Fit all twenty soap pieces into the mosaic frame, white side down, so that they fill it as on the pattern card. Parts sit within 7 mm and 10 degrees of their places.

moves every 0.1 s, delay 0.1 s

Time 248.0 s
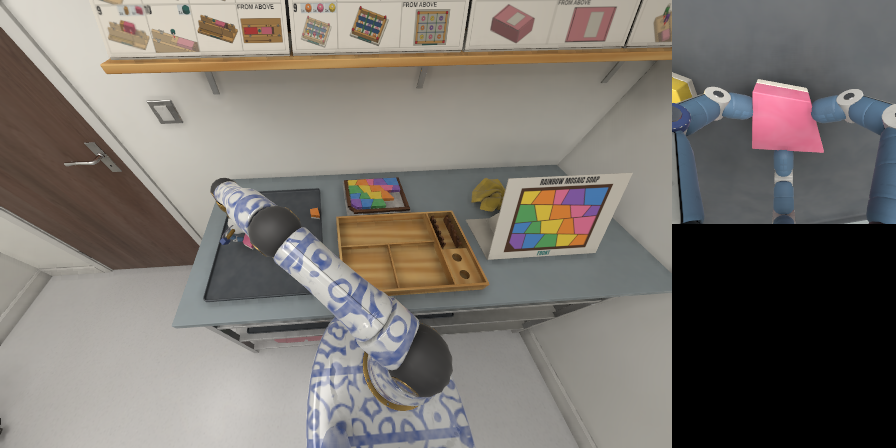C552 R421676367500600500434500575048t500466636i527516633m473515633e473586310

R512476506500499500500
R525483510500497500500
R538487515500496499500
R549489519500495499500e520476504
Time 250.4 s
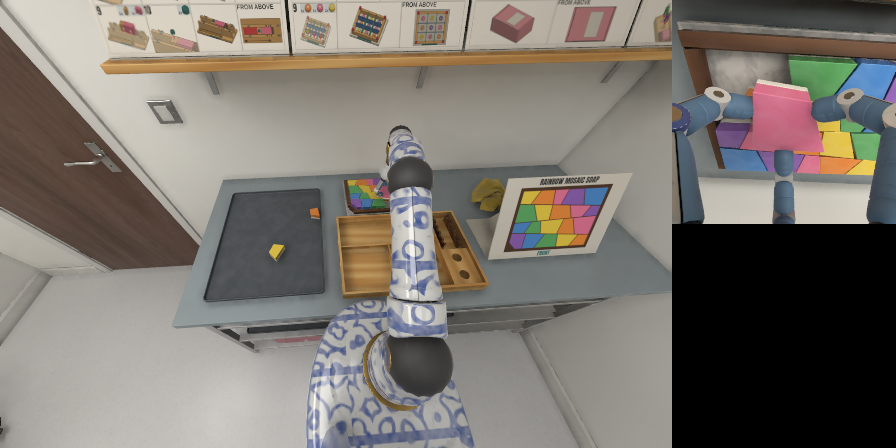C552 R556667421501600502407500537048t500467636i528516633m473515633e541584342

R524502510501498500500
R512501505
hold
hold
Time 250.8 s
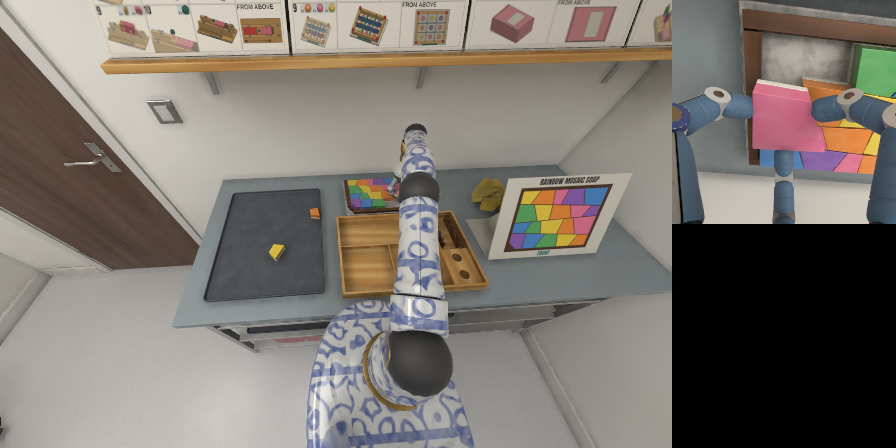C552 R567668425500600502406500533048t500467636i528516633m473515633e549595344

hold
R500500501
R501503501t500508496m508498498
R502505500
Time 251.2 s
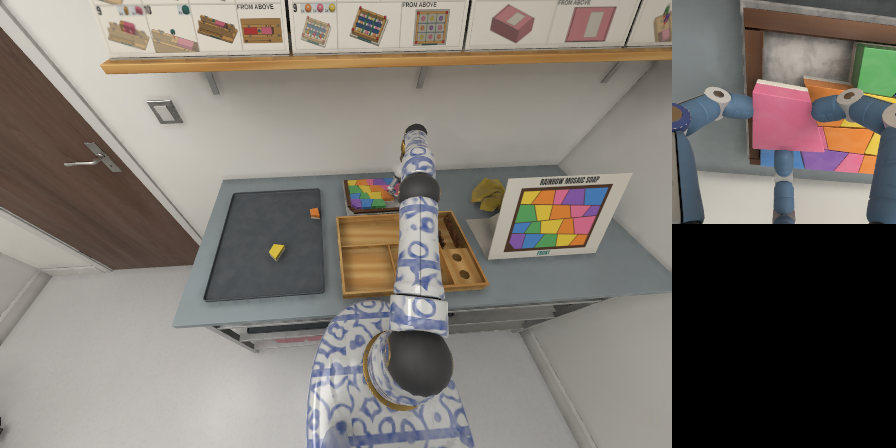C552 R567668425501600503406500533048t500467636i528516633m473515633e549596345

R502506500501499500500
R502505500
R502505500501500500500
R502505500
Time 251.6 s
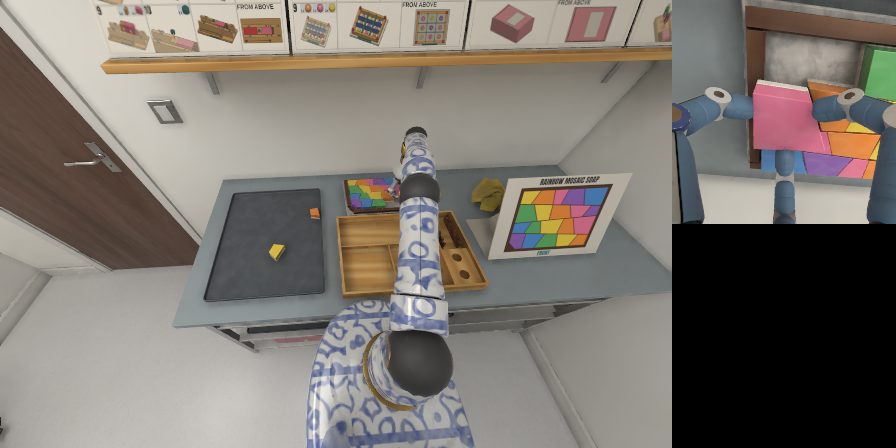C552 R568670426501600504405500532048t500467636i528516633m473516634e550596345

R501505500
R499505501
R498505501
R497504501
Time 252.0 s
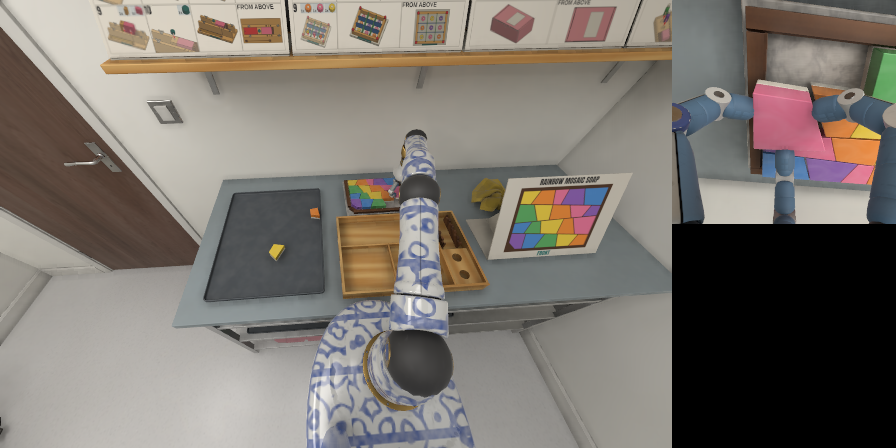C552 R568673426501600504405499532048t500467636i528516633m473516634e550597345

R496503502500499500500
R497503501
R498503501
R499502500
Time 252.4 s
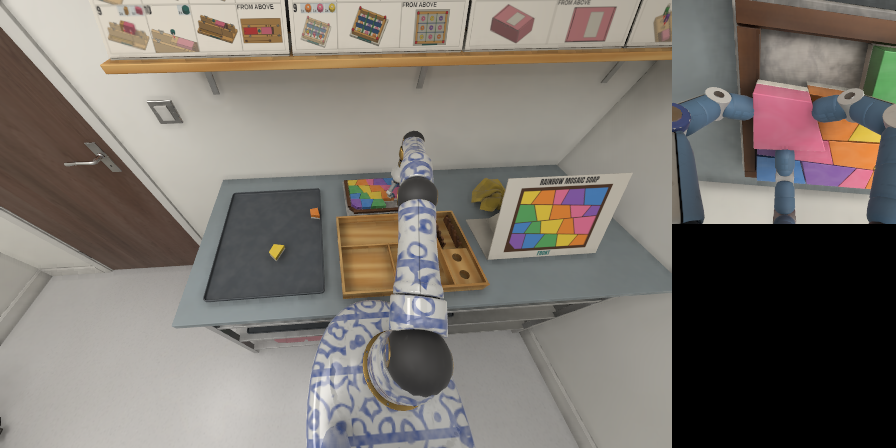C552 R567675426501600504405499532048t500467636i528516633m473516634e550599345

R500501500
hold
hold
Rt500504498i495497499m504498499
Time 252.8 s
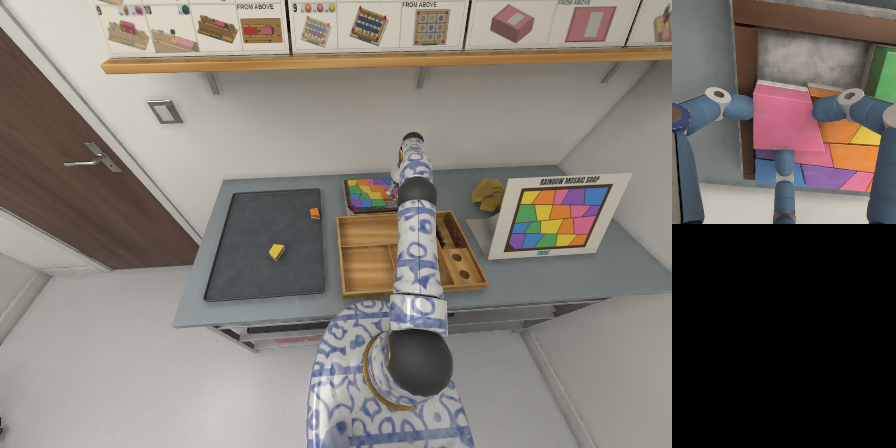C552 R567675426501600504405499532048t500467636i528516633m473516634e550599345

Rt500499500i499500500m501500500
R500498499t500499501i501500501m499500501
R500497499t500499502i501500502m499501502
R499493499
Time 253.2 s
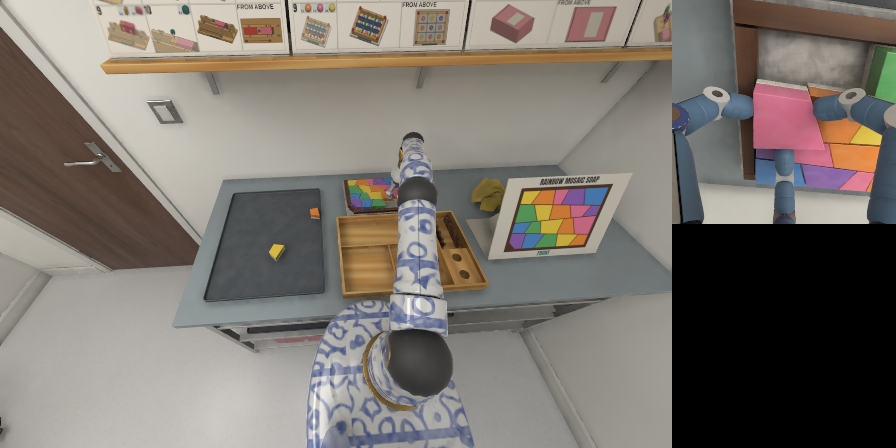C552 R567675426501600504405499532051t500466636i529517634m473517634e549599345

R497487499t500500501
R490485496500502500500t500500499m499500500
R480489490500503500500i500501500
R467493483500505500500m498500500
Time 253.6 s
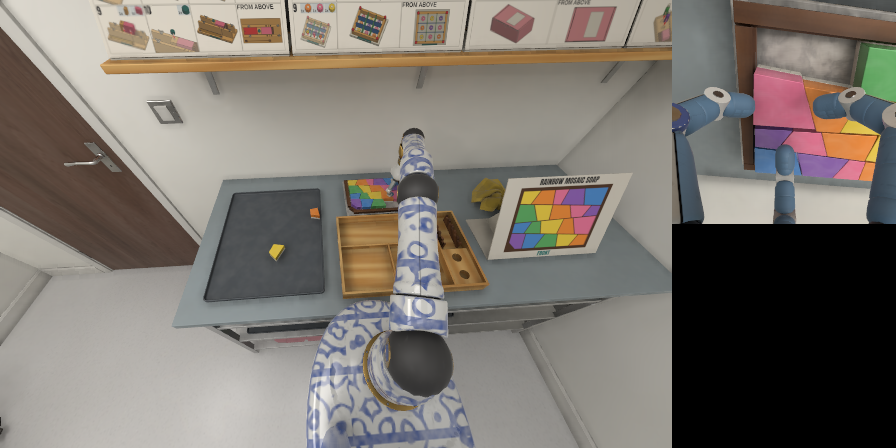C552 R565671426501600504406499533052t500466638i530517636m472517636e548594344

R456495476499507500500
R448496471499508500500e463461484
R443497469499508501500
R440497468499509501500
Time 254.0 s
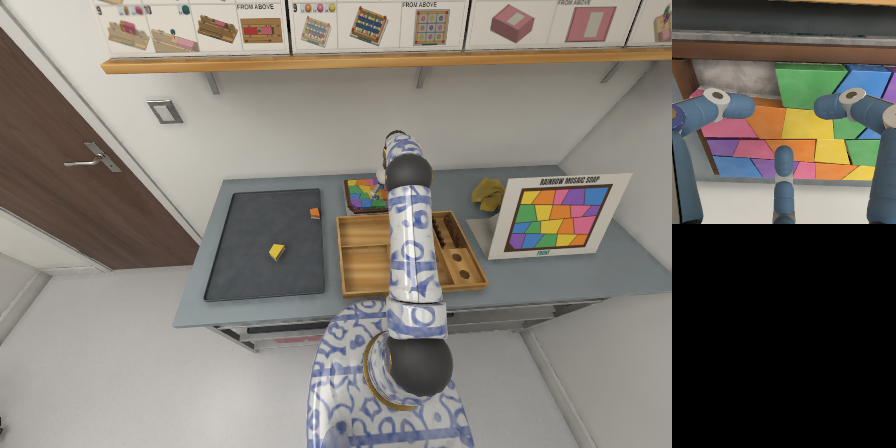C552 R547669416501600504409499541053t500465637i530518636m470517636e535576338

R441498469498509501500
R442500469498509500500
R442502468498509500500
R440501468499508500500
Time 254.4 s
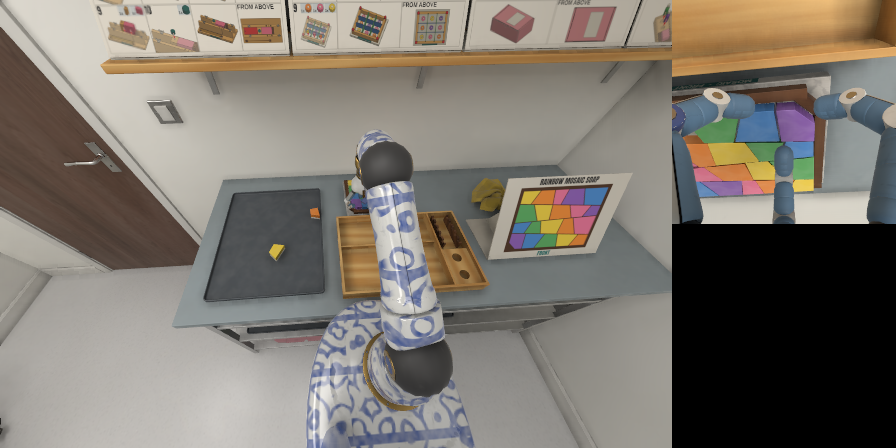C552 R522668403501600503415499553053t500465637i530518636m470517636e521565330

R440500469499508501500e467490479
R440499468499509501500
R440499468499509500500
R441499468498509500500
